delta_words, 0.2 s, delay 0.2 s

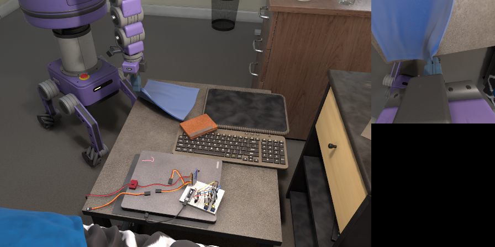R -185 648 944, 1 100 -1, -17 0 -99, 4. Camera 1153, 0 66 75, 100 0 0

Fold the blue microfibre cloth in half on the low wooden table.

R right 12 up 11 away 85 tipaway 0 close 4
